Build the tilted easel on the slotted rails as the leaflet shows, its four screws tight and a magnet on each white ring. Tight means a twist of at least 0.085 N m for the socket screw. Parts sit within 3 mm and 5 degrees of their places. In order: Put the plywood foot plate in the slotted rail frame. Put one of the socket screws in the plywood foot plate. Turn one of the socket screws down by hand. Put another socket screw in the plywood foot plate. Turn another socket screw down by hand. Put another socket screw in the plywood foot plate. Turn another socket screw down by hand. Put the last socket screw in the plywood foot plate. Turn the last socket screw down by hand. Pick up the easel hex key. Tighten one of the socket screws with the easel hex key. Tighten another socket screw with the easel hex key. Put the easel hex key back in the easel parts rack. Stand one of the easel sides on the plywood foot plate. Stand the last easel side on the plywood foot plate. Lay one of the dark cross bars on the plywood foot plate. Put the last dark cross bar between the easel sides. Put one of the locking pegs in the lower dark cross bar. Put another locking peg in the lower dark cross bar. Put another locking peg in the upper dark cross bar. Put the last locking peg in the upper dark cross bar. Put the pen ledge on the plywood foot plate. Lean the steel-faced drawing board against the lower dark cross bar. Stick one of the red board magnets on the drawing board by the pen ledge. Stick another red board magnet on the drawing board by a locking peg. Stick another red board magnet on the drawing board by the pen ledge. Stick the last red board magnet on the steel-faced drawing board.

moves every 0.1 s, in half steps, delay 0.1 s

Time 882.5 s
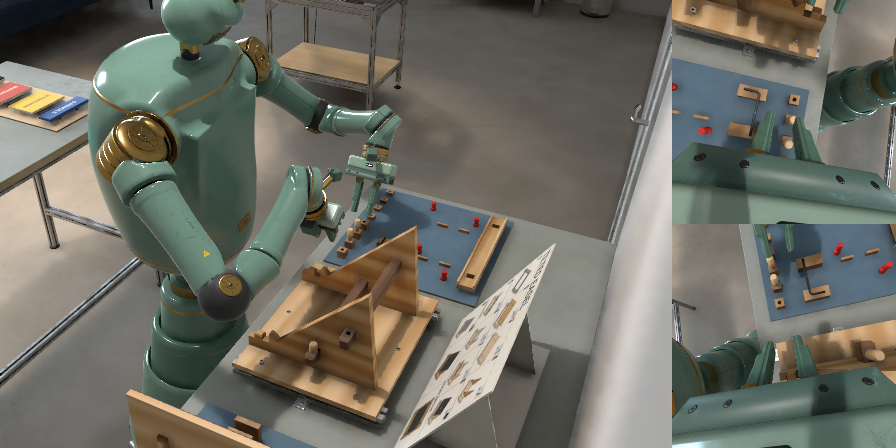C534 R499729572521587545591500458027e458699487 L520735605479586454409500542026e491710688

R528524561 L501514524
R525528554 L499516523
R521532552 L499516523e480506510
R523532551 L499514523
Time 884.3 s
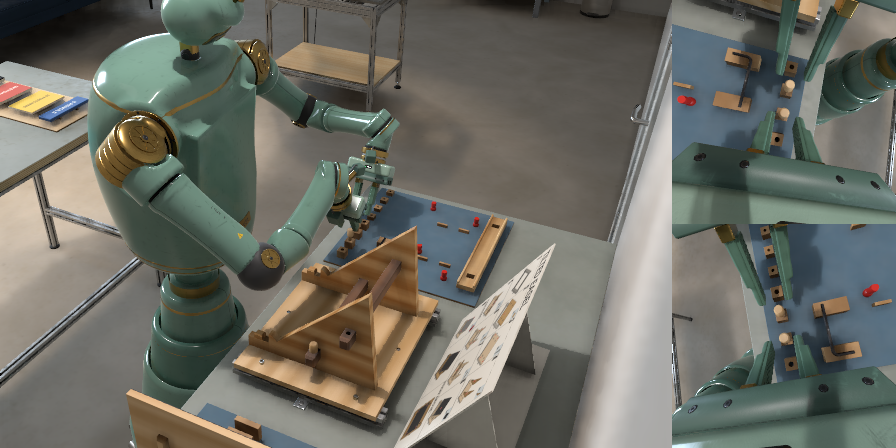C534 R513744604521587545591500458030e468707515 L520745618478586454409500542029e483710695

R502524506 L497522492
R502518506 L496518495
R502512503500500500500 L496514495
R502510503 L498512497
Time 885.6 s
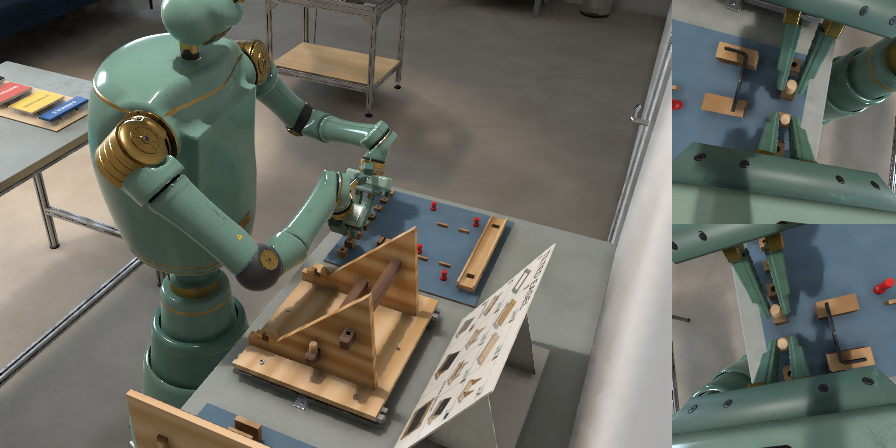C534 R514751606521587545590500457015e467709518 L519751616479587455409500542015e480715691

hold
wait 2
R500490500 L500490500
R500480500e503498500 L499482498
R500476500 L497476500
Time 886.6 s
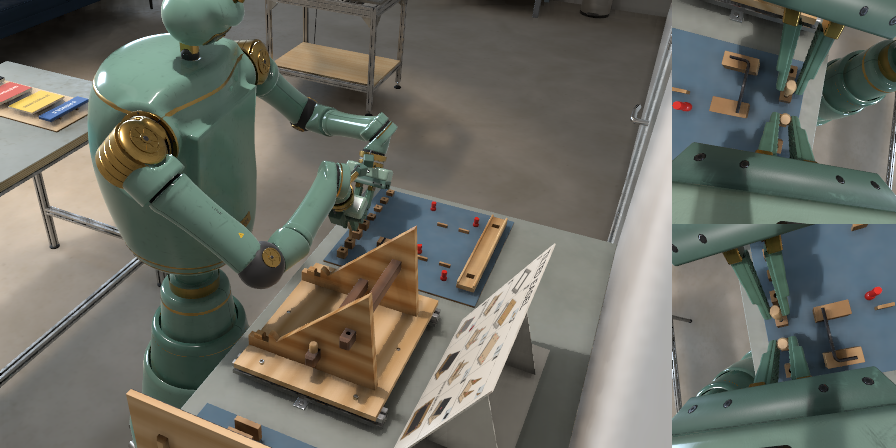C534 R514744606522587545590500457015e468708518 L519744616479587455409500542014e482712693

R496454498 L500454503
R498468497 L500468503
hold
hold
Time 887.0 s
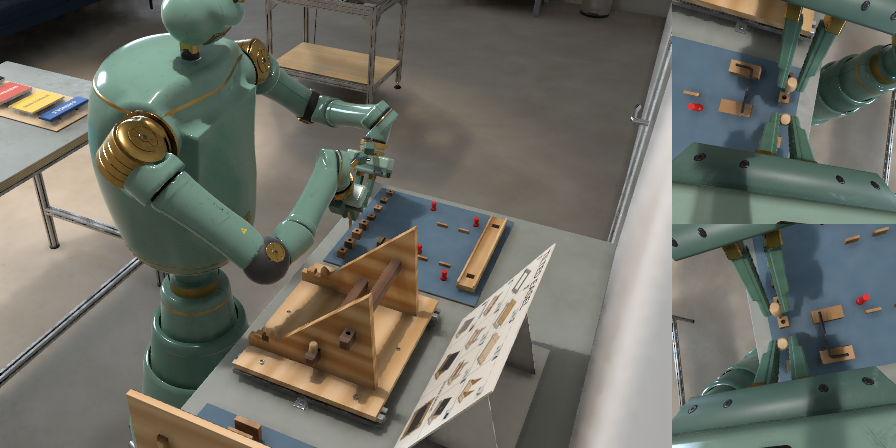C534 R514737605522587545590500457015e471704517 L519737617479587455409500542014e486707695

hold
hold
R494484485 L508488497
R487470465 L515474494
R483458448 L521462492e526486491
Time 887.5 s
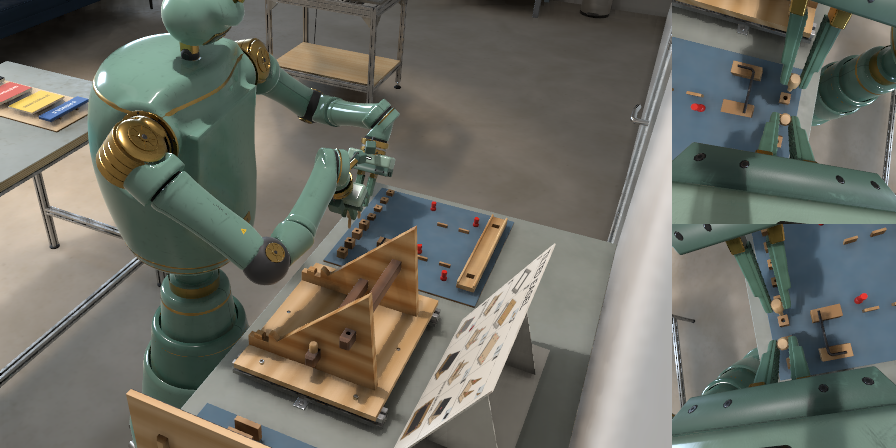C534 R513735603522587545590500457015e471704516 L520736616479587455409500542014e487707695

R481450437 L524454492499500498500
R477446432 L525452494
R474452432 L526454491498500501500
R474466425e476482431 L525460479
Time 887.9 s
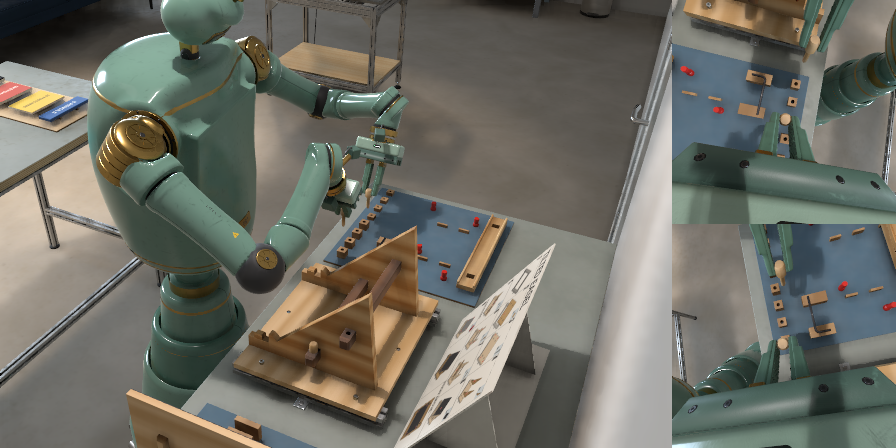C534 R509725590522586545590499457015e470699503 L525726615479586454409501542014e493703693

R469484418 L521468467
R464494415 L517476455
R464496415 L515478449
R465498416 L512478449
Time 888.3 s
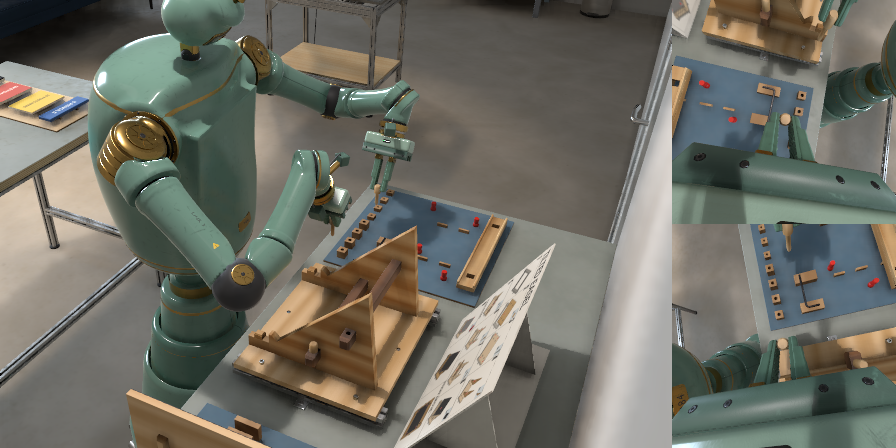C534 R502721573522587545590499457015e462696488 L530720607478586454409500543014e501700688

R466500418e431492437 L513478450
R469500418 L514480452
R468498417 L515480449e527498450
R467496415 L515480449
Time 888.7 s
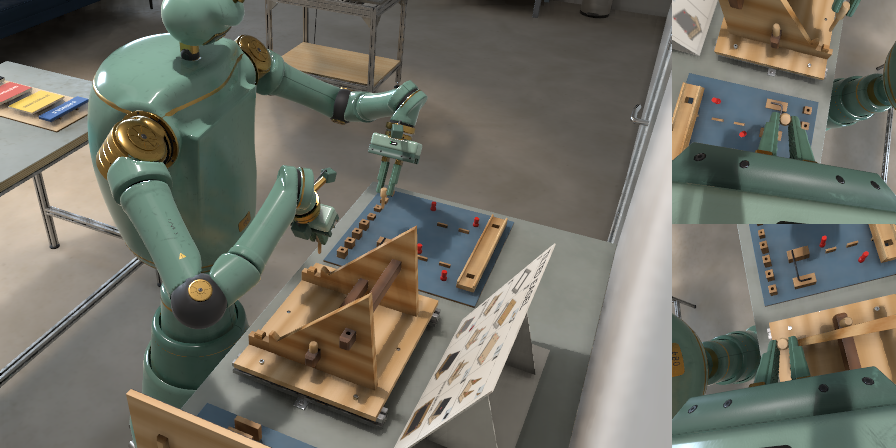C534 R495721556522587545590500457015e447693474 L533716597478586454409500542014e508698678

R465496416 L515480449
R466494418 L513480450
R468496419 L513478453
R466494418 L513480453
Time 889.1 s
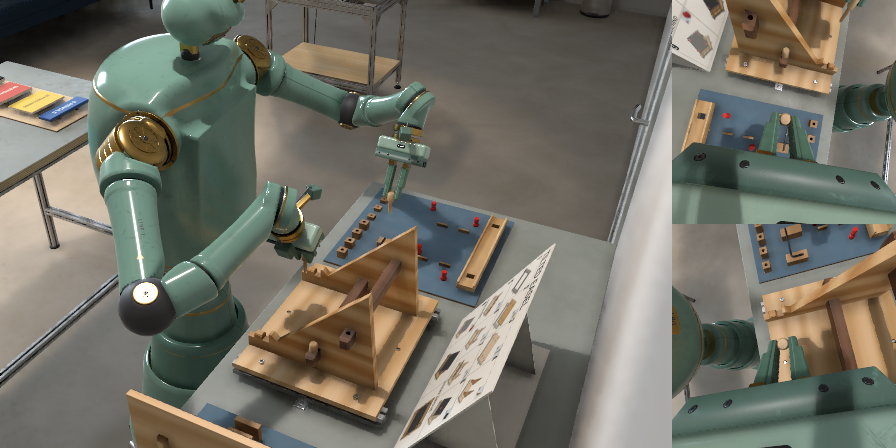C534 R488720538522587545590500457015e429687463 L536712586478586454410500543014e514697668

R465494419 L514480452
R465494419 L514482452
R466494418 L514482452e512490449
R472492416 L509486451
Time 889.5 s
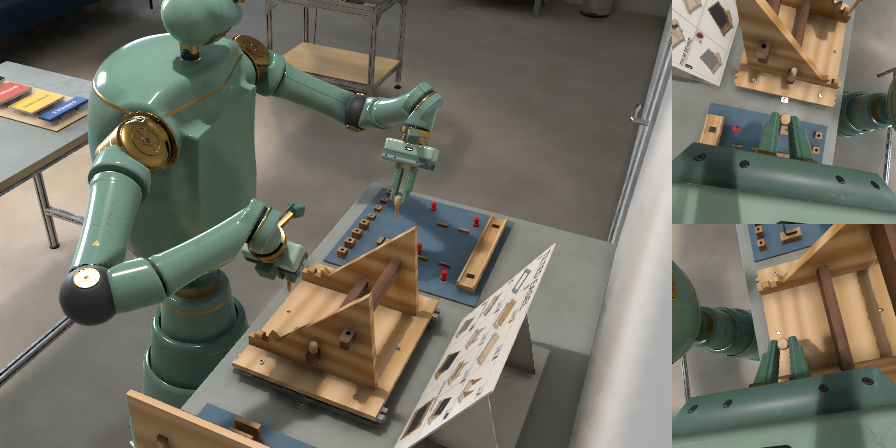C534 R481719521522587545590500457015e410677457 L539708576478586454410500543014e518693658

R482490416 L505488449
R497484415 L505490449
R512480416 L506494448
R522478419 L507496445
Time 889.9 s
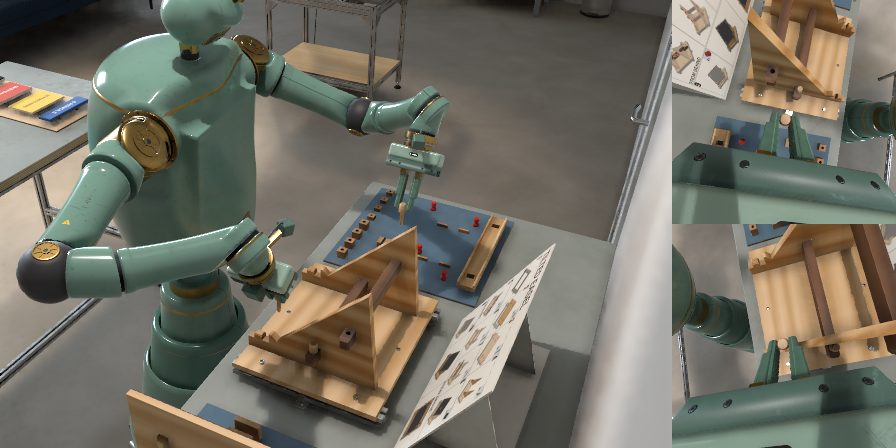C534 R478716503522587545590500457015e398665456 L540706565478586454409500543014e520691647

R530476426 L505496444
R546476441 L505494444
R565478457 L506496448e494492445
R577480466 L500498460
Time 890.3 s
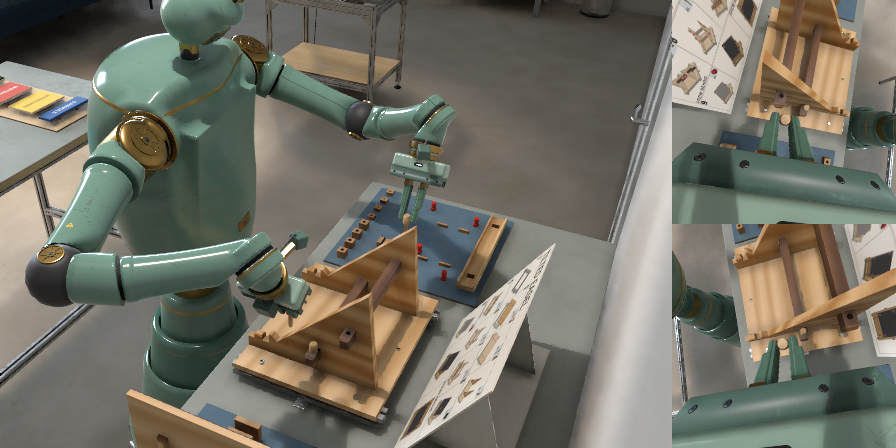C534 R486711488521587545590500457015e401666456 L541705553478586454410500543014e520688636

R581480468 L494500475499498498500
R581478468 L490500483
R577480473 L491500484
R557490490 L492502483
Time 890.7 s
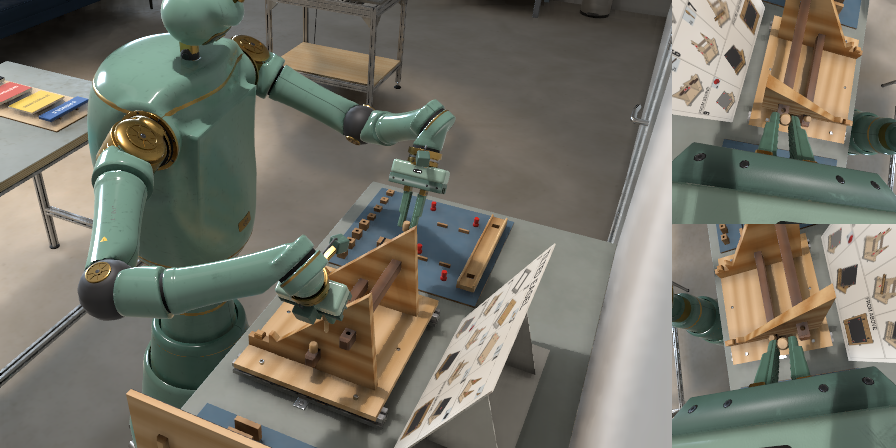C534 R502707481521586546591501458015e418674457 L540705547479586454409501542014e519688629

R536500508 L492502483
R518504517 L492502489
R508504514 L492500493
R503504508
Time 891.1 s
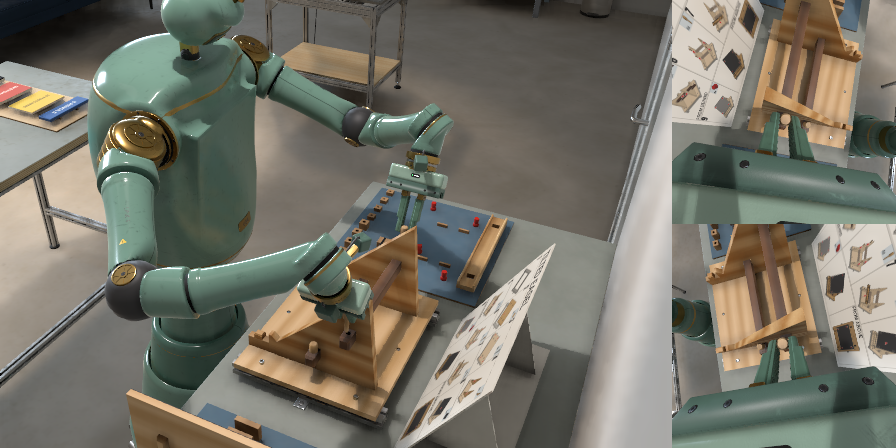C534 R509707482521587545590500457015e427675459 L539706544479586454409501542014e518687627

L499498498
L500498500
hold
hold
R498498501
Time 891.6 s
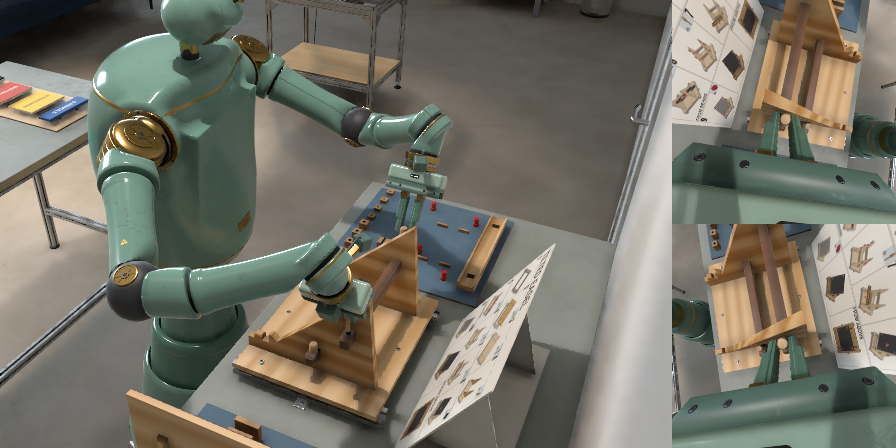C534 R510707482521587545590500457015e428676459 L539706543479586454409501542014e518688626

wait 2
R500500503 L498502501
R500502503 L498504501
R500502503 L498506501
R500502503 L498506501
R501502504 L498504501
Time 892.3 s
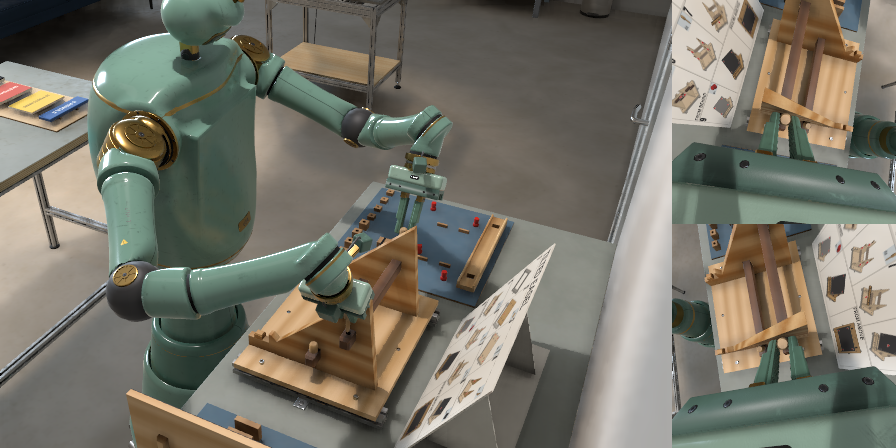C534 R510707482521587545590500457015e428676459 L539707543479586454409501542014e518688627

R501502504 L498504501
R500502503
hold
hold
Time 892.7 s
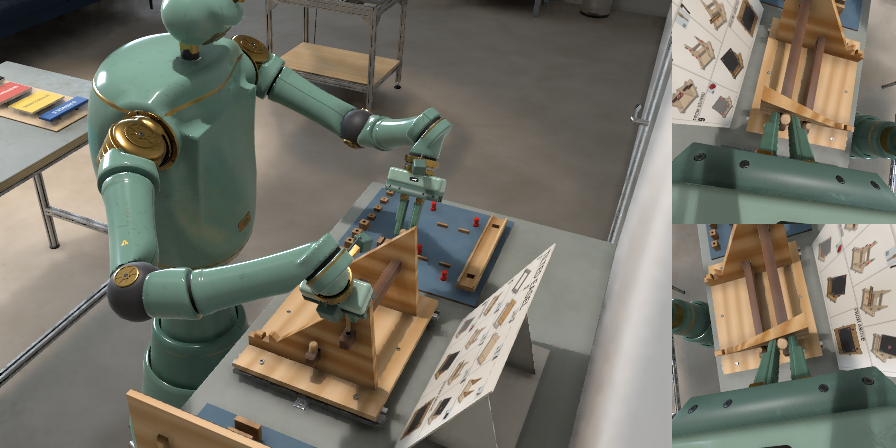C534 R510708483521587545590500457015e428676459 L538708544479586453409501542014e517689627

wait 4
L500502500
L499504498
L497506500
L498506501
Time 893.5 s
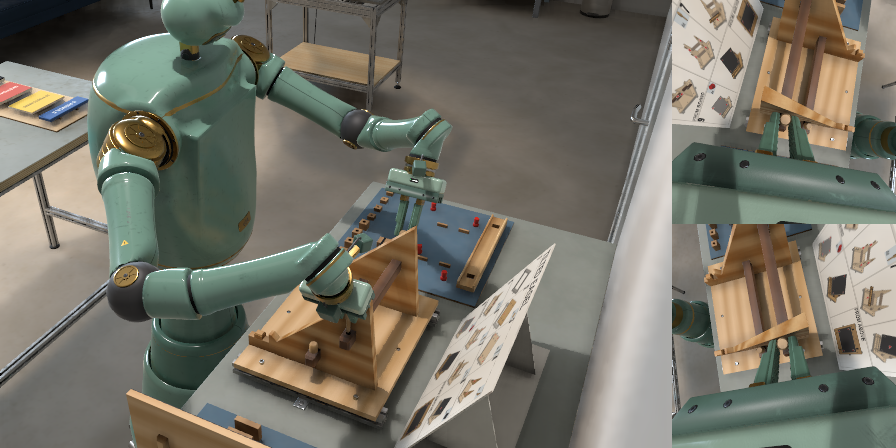C534 R510708483521587545590500457015e428676459 L538708543479586453409501542014e517689627

L498506501
L498504501
L498506501
L500508500
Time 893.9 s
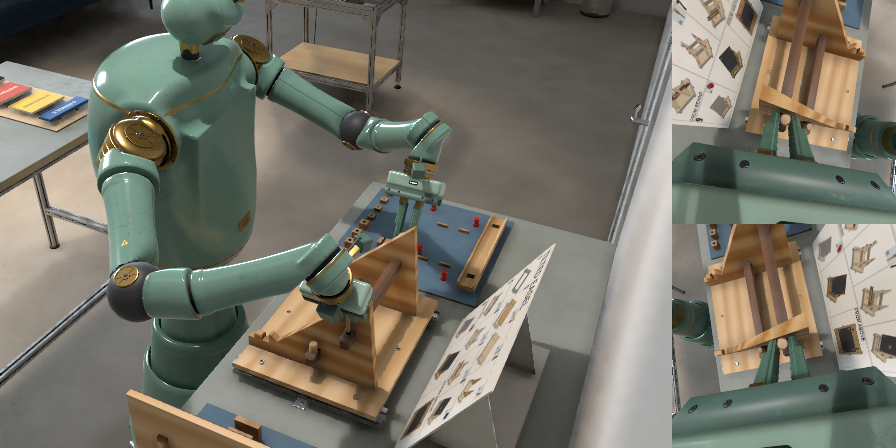C534 R510708483521587545590500457015e428676459 L538710543479586454409501542014e517690627

L500508500
L498508501
L498510501
L498512501
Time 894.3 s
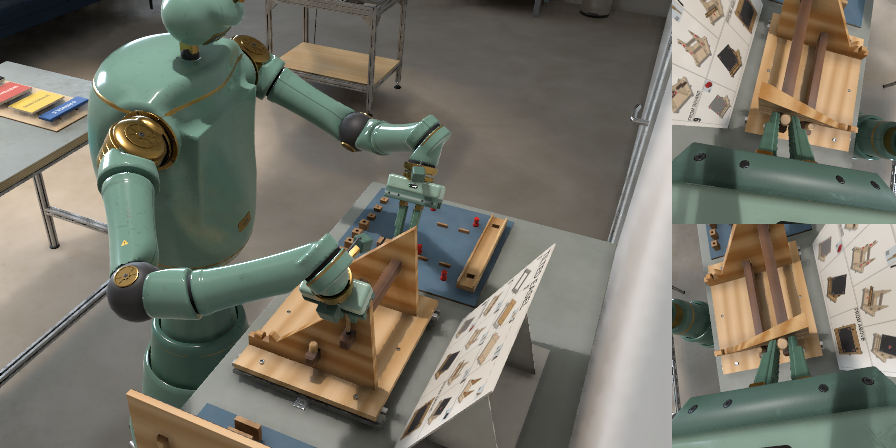C534 R510708483521587545590500457015e428676459 L538712543479586454409501542014e516691627

L498510501
L498510501
L498510501
L498510501
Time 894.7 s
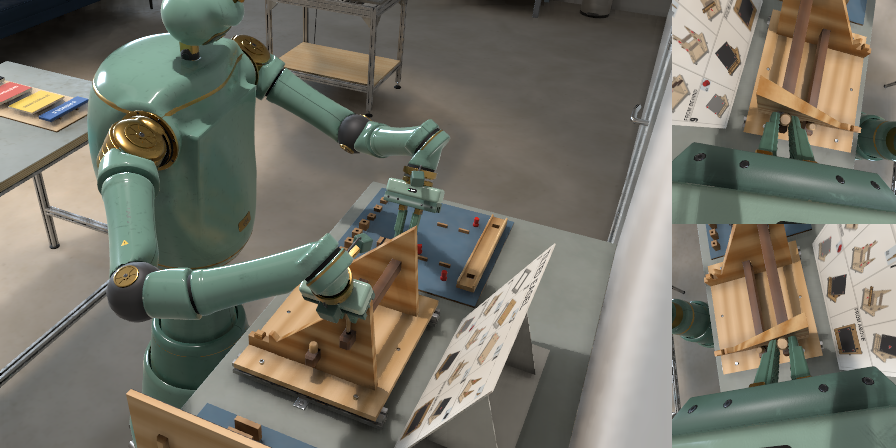C534 R510708483521587545590500457015e428676459 L538714544479586453409501542014e516693627

L498510501
L498510501
L498510501
L498508501
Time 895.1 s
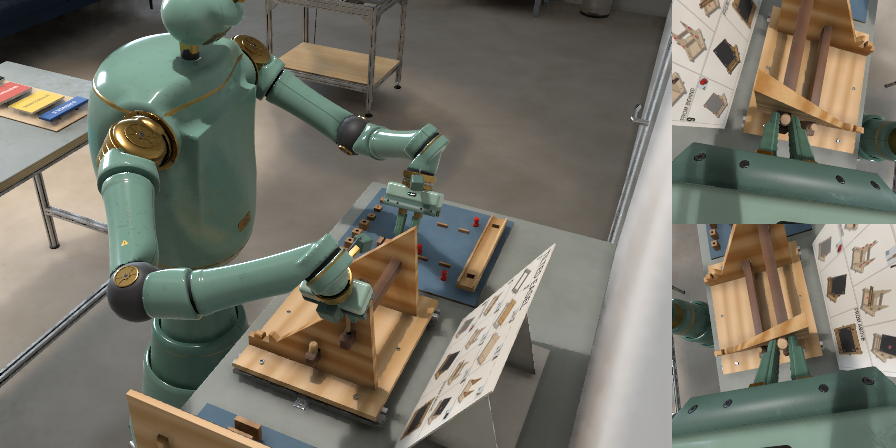C534 R510708483521587545590500457015e428676459 L538717544479586453409501542014e515694627

L498506501
hold
L500500500
hold
hold
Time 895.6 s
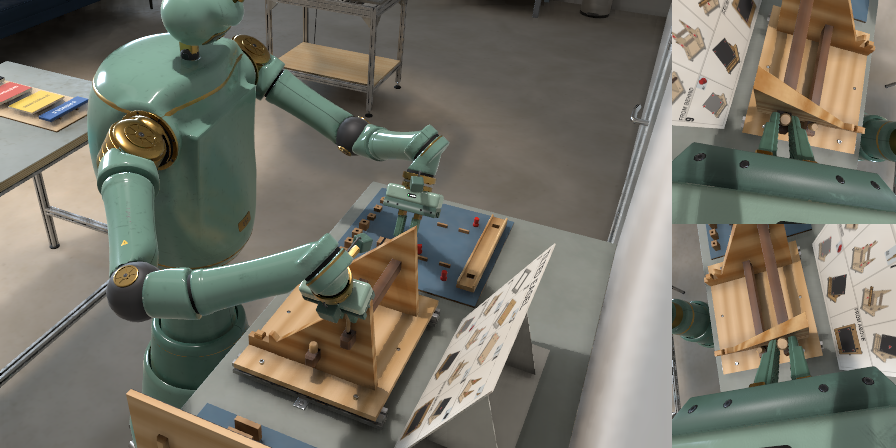C534 R510708483521587545590500457015e428676459 L538717544479586453409501542014e515694627

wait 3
L498500501500500500514
L498498501500500500512
hold
L500496500
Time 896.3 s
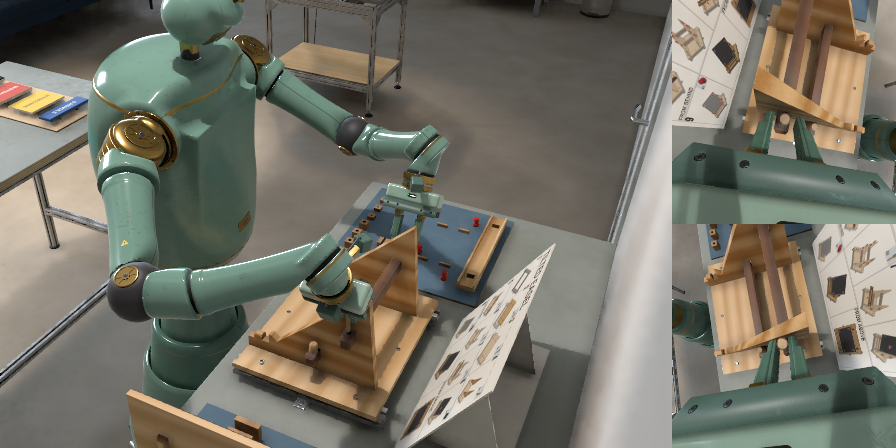C534 R510708483521587545590500457015e428676459 L538717544479586454409501542028e515694627

hold
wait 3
R500500500
R500502500
R500504500
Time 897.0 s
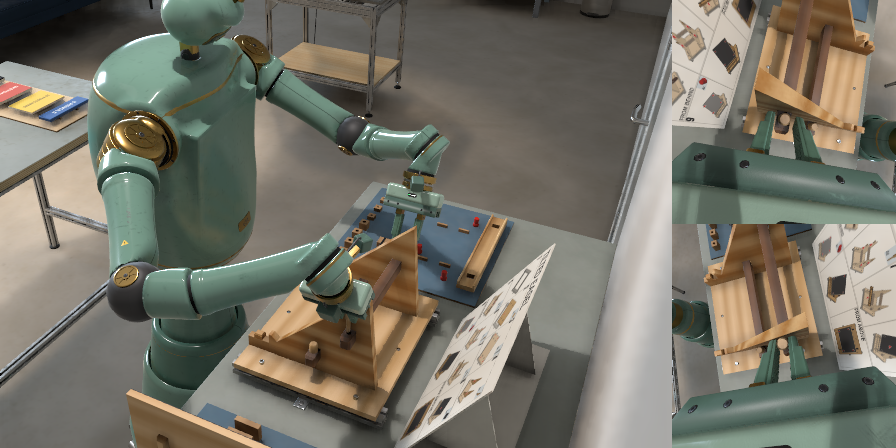C534 R510708483521587545590500457015e428676459 L538717544479586454409501542026e515694627

R500504500
R500504500
R498506501
R498508501
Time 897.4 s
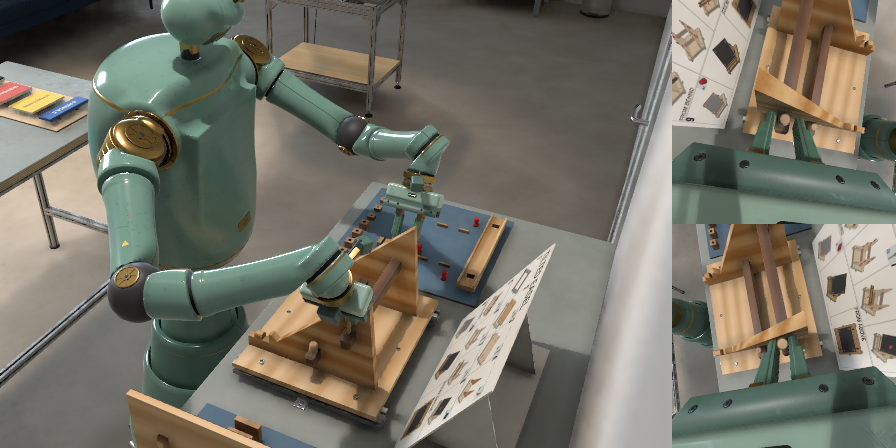C534 R510709483521587545590500457015e428677459 L538717544479586454409501542026e515694627

R498508501
R500510500
R500510500
R498510501
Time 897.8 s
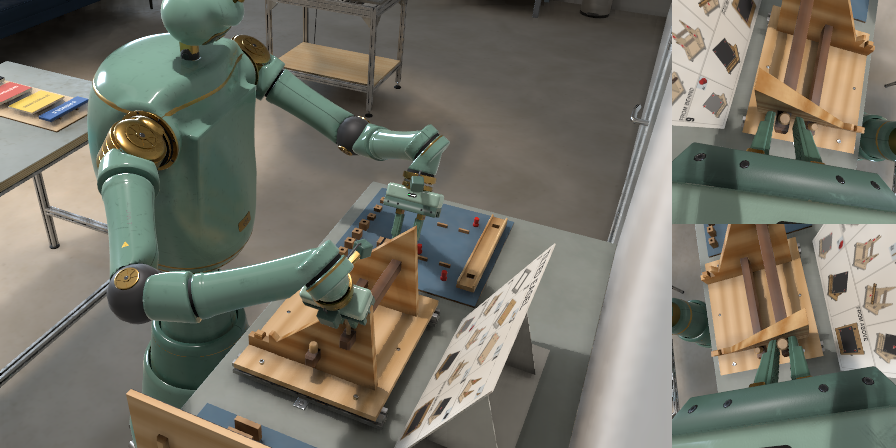C534 R510711483521587545590500457015e428678459 L538717544479586454409501542026e515694627

R498510501
R498512501
R500512500
R500510500
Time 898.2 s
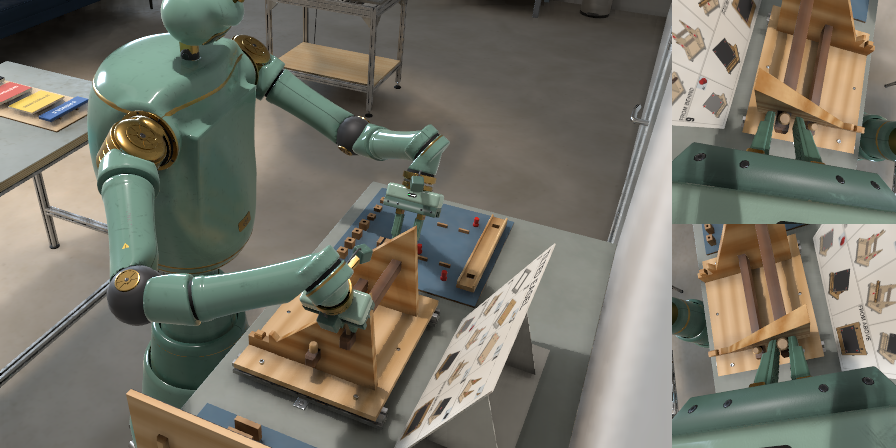C534 R510714483521587545590500457015e427679460 L538717544479586454409501542026e515694627

R498510501
R497510500
R497510500
R500510500
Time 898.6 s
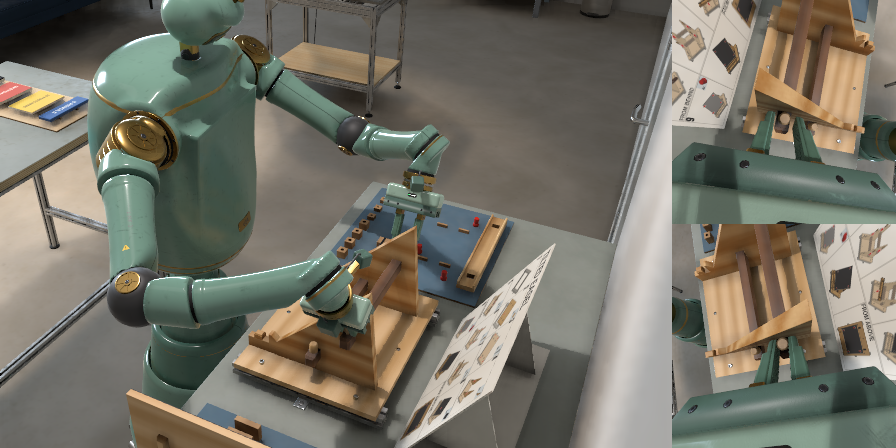C534 R510716483521587545590500457015e427680460 L538717544479586454409501542026e515694627

R500508500
hold
R500498500
hold
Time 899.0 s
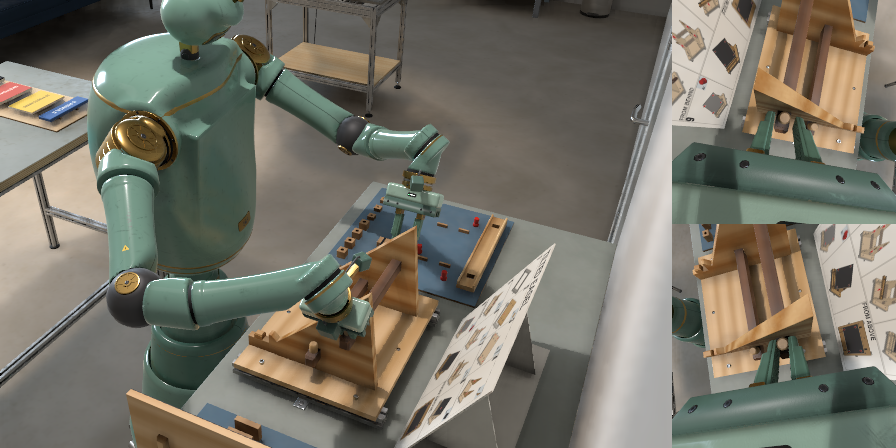C534 R510717483522587545590500457015e427680460 L538717544479586453409501542026e515694627

hold
hold
hold
R498500501
R498500501500500500514
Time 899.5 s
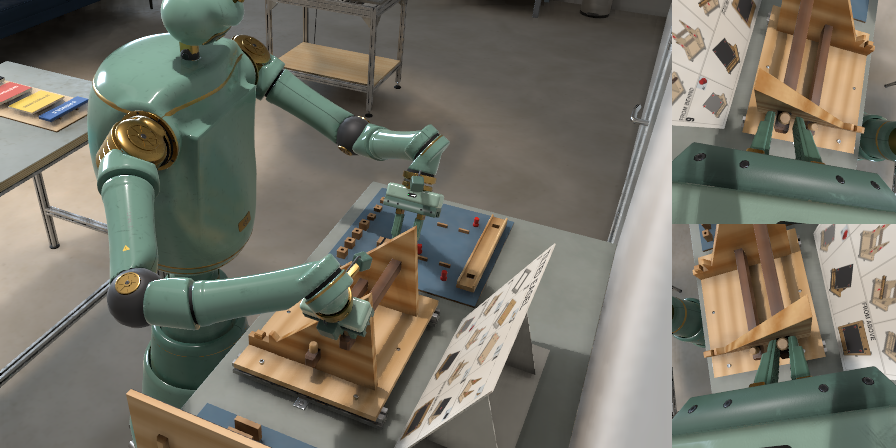C534 R510717483521587545590500457015e427680460 L538717544479586454409501542026e515694627

R498498501500500500512
hold
hold
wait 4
R497494500500500500506 L501492504500500500506
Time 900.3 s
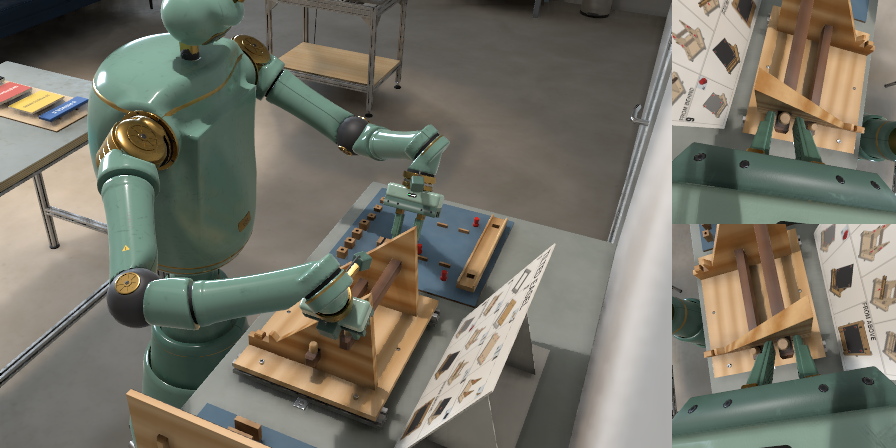C534 R510717483521587545590500457027e427680460 L538717544479586454409501542026e515694627

R496488498 L502484509
R495484494500500500496 L505476514500500500497
R496484491 L507474520500500500508
R496484491 L516480538
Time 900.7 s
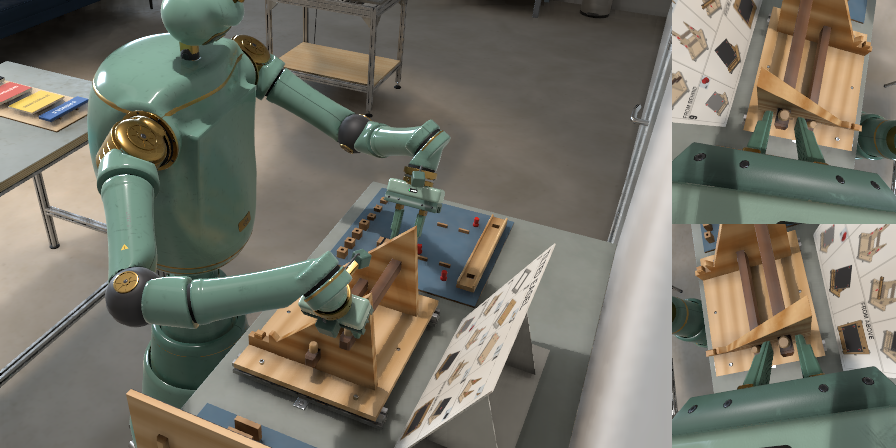C534 R510715482521587545590500457033e426679460 L539714545479586454409501542029e516693628

R496484491500500500521 L525490557
R492486493 L532500576
R485488496 L536510588503502500516
R467496499 L539516593504500499500
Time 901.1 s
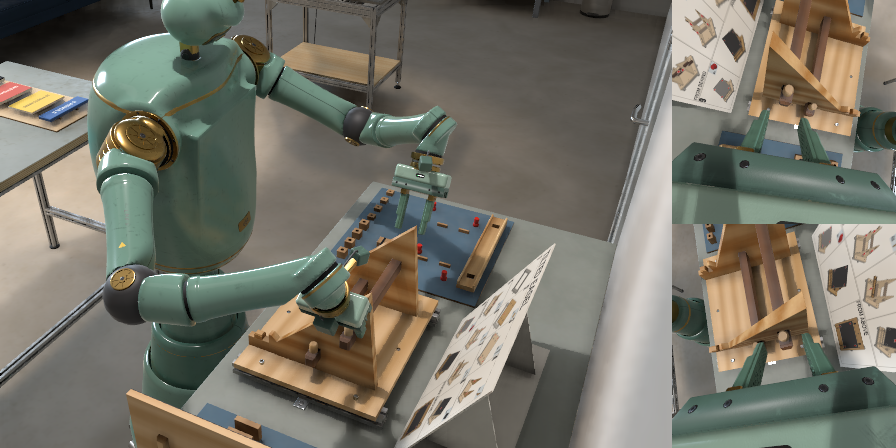C534 R509712480521587545590500457050e426677459 L544712556479586453409501542040e518692637

R451502501 L541522592509498498500e501504554
R442506503 L541526592515496496500
R442508506500498500510 L541528592518494494500
R448514517500494500500 L540528595520492493500
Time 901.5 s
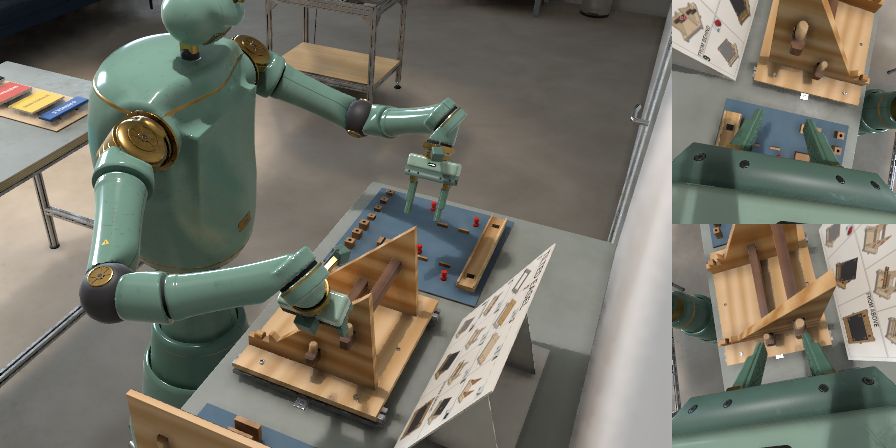C534 R500712480522587545590500457050e416675457 L553716576481589458409500541056e519692650

R453518527500492500500 L540530595520492493500
R455522533501492502500 L542532593521494492500e496498535
R456522535501490502500 L541532592522494493500
R457522537501490502500 L539532593521492495500
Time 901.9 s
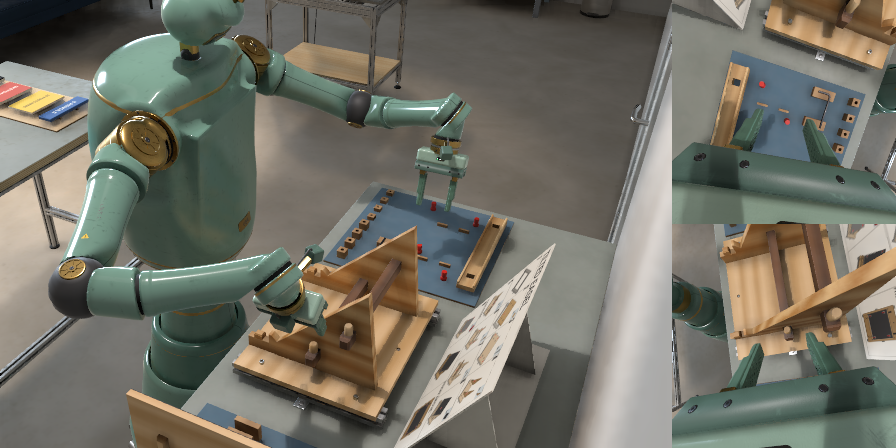C534 R490716485520587545592500461060e407672456 L562723596488595471407499536056e519691659

R460522537500490500500 L540532597520492493500
R459522535500490500500 L539530596520492493500
R456524535502490499500 L538530594521492492500
R456524535502490499500 L537528590521494492500e492504516
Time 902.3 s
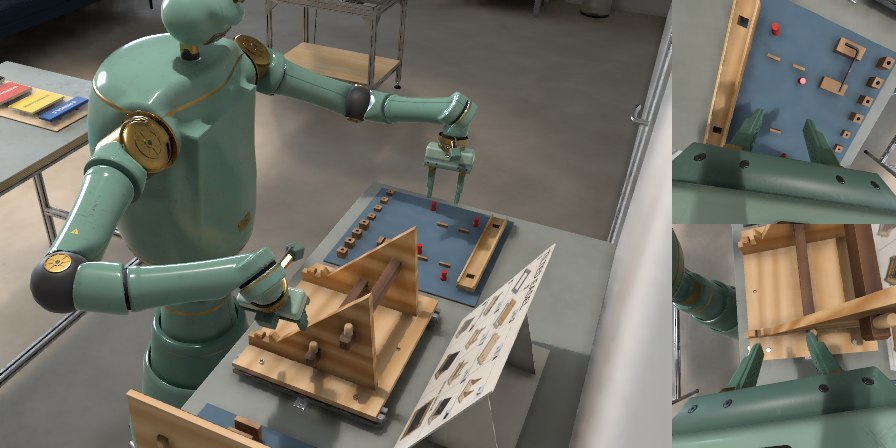C534 R481721493516587547595500468060e401669456 L571730616494599484405499530056e517690666

R459524535500490500500 L537526587520494493500
R469518528501492502500 L531520569515494494500
R479512518501496502500 L522516546509496496500
R489506506500498500500 L511508522
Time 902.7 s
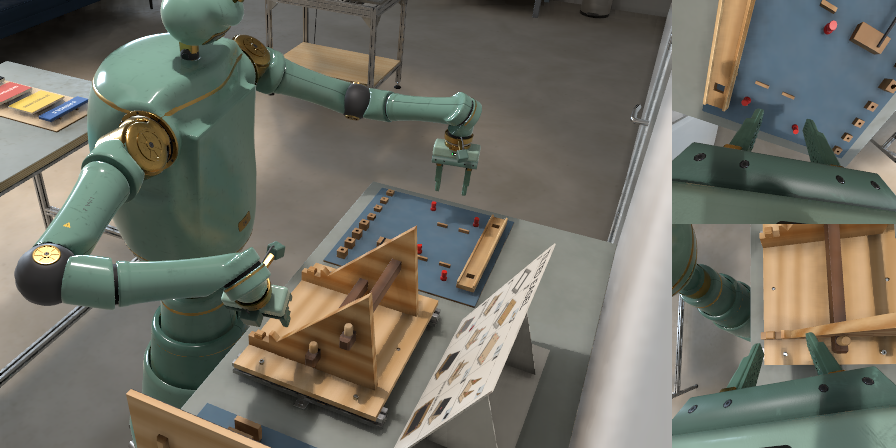C534 R473726500513587548597500474060e396666457 L578735634499600497403499526056e516691669

R496502501
L500498500502500499500
L500500500
hold
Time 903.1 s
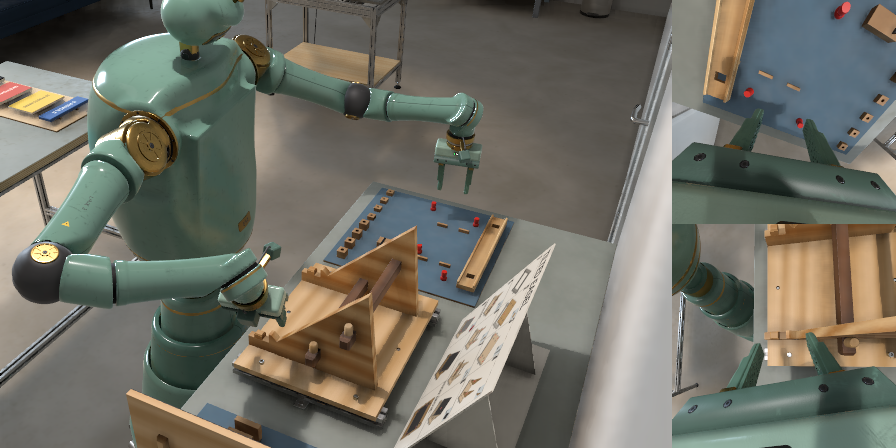C534 R471727501513587548597500475060e396666457 L580736636500600499403500525056e516690669

B500500499
B504499492
B510498479
B516497465
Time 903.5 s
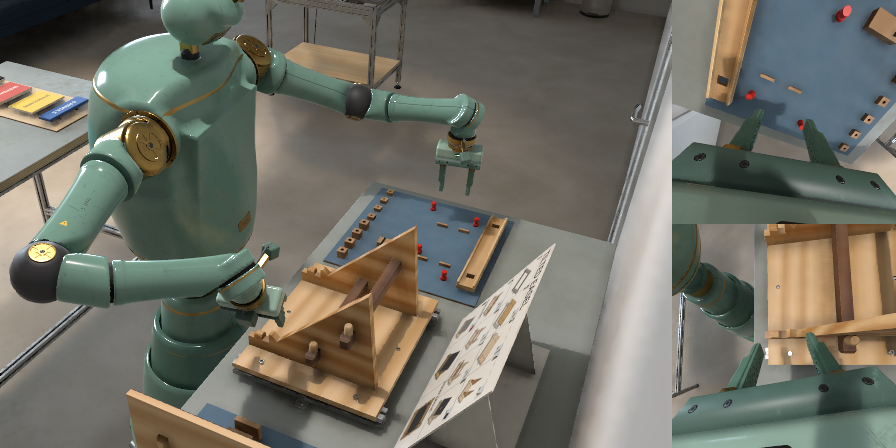C534 R471727500514587548596500473060e395666456 L581736634500600499404500527056e518691668

B520496456
B521496454
B519496458
B514497468
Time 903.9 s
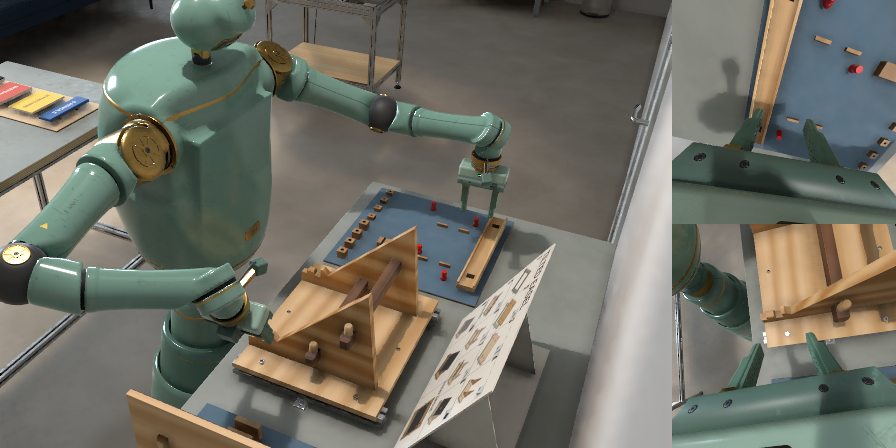C534 R466727489519587546592500462060e386666456 L592737608500600500408500538056e532691652

B508498481
R498498504
hold
hold
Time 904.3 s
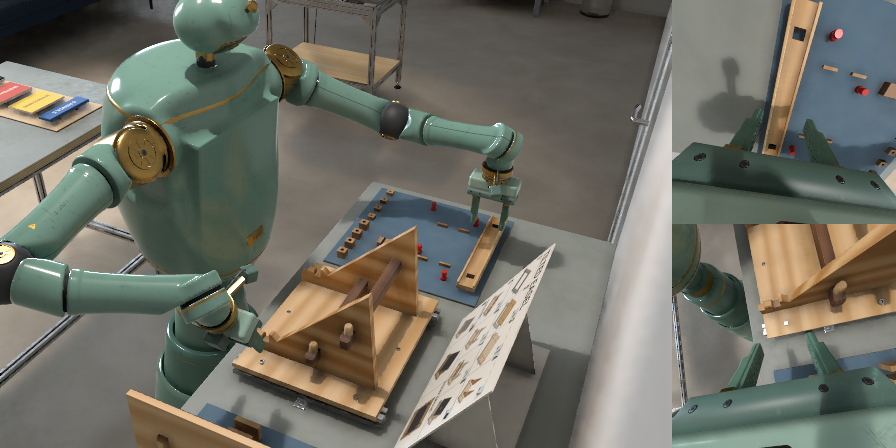C534 R463727486522587545590500457060e380666456 L595736598500600500410500543056e539690642

hold
hold
hold
hold
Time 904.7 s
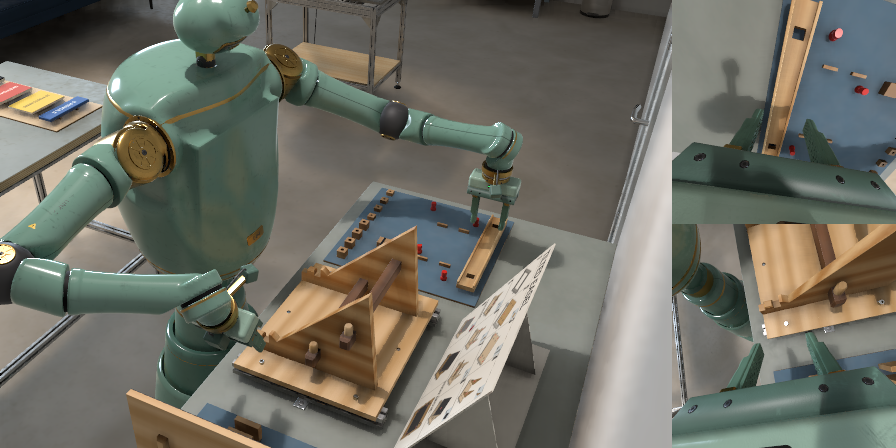C534 R463727486522587545590500457060e380666456 L595737598500600500410500543056e539691642

hold
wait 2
L498502501500500500503
L500506500
L500510500500500500495
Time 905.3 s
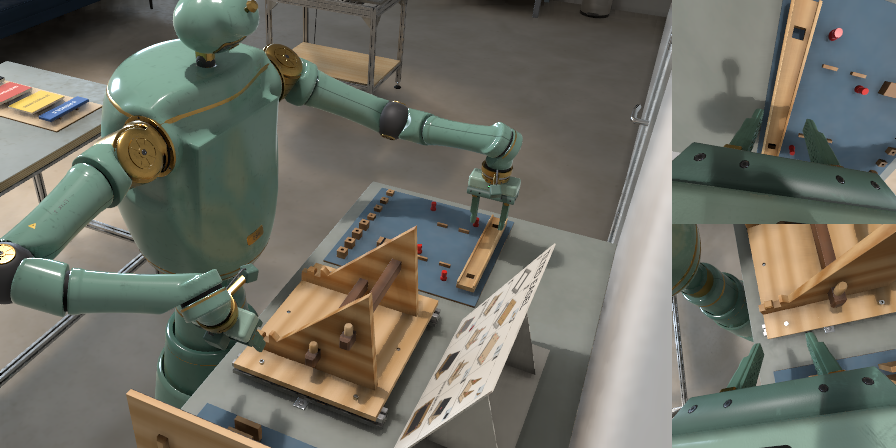C534 R463727486522587545590500457060e380666456 L595737598500600500410500543059e539691642

L500510500
L500510503
L500510503
L500510500
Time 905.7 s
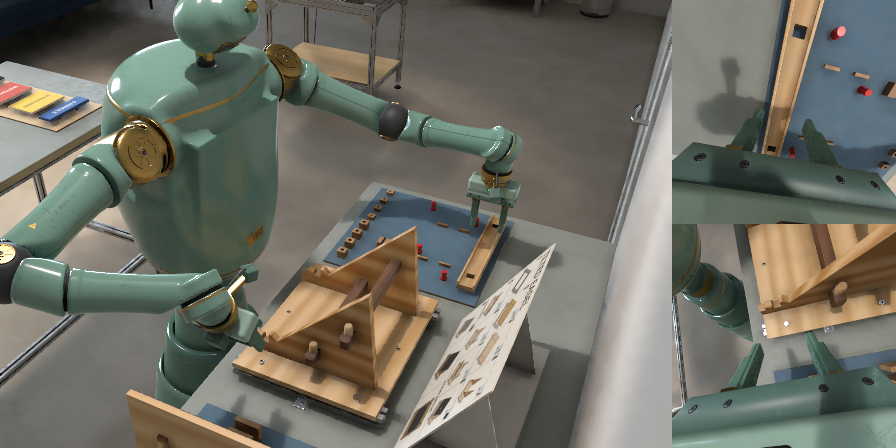C534 R463727486522587545590500457060e380666456 L595739598500600500410500543054e539691642

L500510500
L500510500
L500510500
L500510500
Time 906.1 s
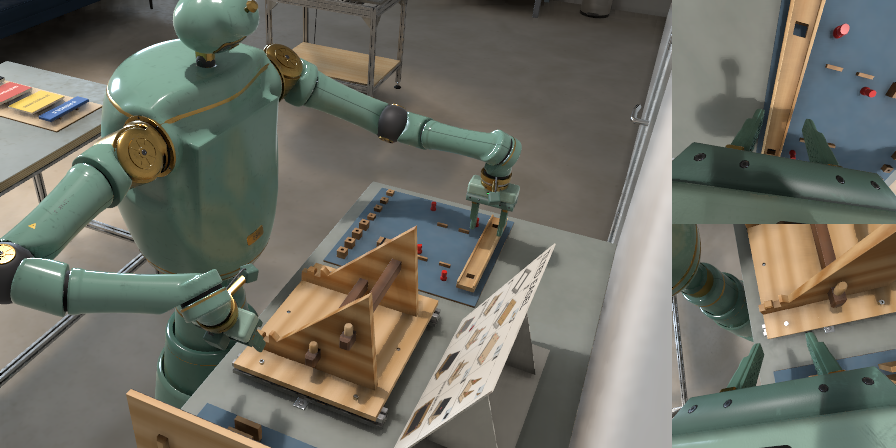C534 R463727486522587545590500457060e380666456 L595741598500600500410500543054e538692642

L500512500
L500512500
L500510500
L500510500
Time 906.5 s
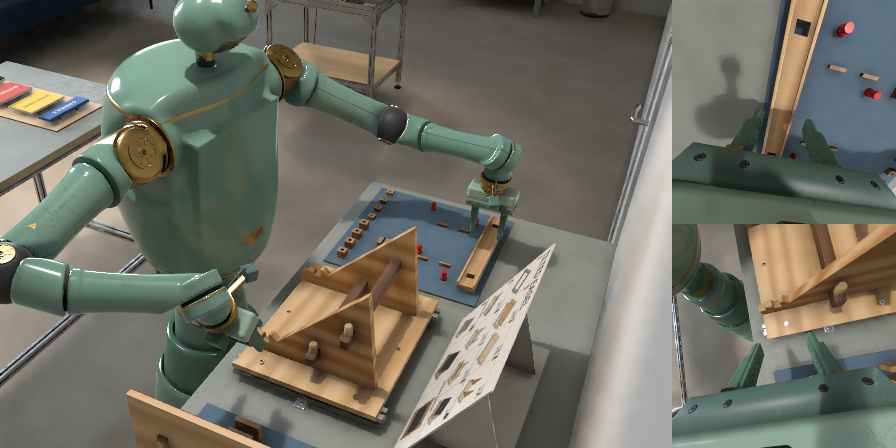C534 R463727486522587545590500457060e380666456 L595744598500600500410500543054e538693641

L500512500
L500512500
L500510500
L500510500
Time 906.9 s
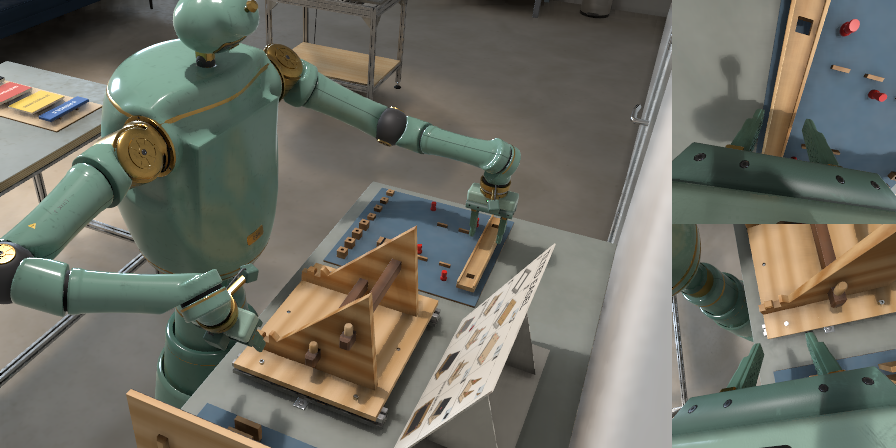C534 R463727486522587545590500457060e380666456 L596747598500600500410500543054e537694640

L501510502500500500503
L500510503
L498510501499500498495
L498510501
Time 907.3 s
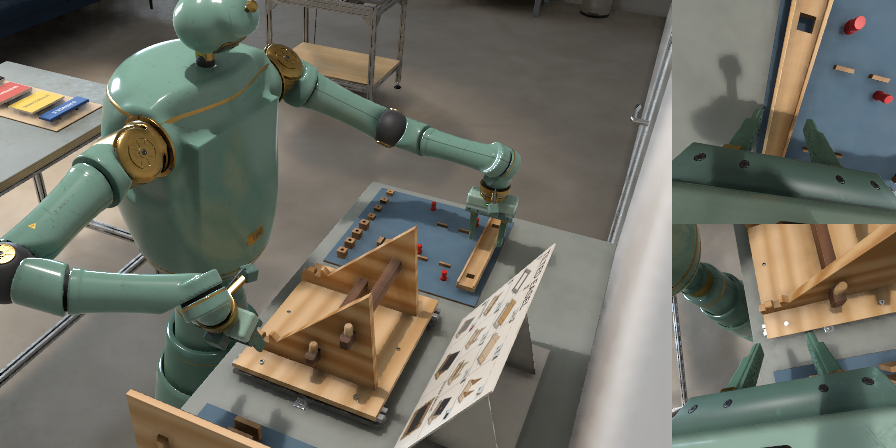C534 R463727486522587545590500457060e380666456 L596749598499600500410500543057e537695640

L501510502
L500512500
L500512500
L498510501
